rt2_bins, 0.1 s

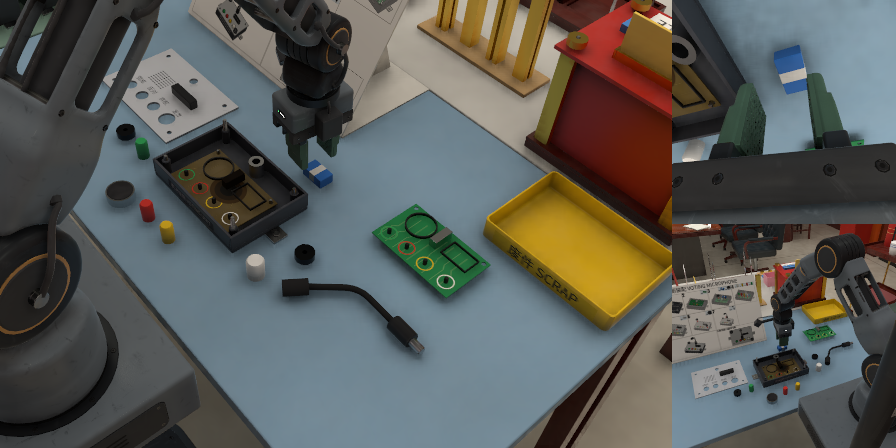R 510 113 59, 1 0 -100, 99 -11 1, 37. Base. Camera 10 -482 787, 45 48 -75, 76 -65 4

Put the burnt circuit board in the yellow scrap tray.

0 119 132 132 128 129 94 180 128 128 128
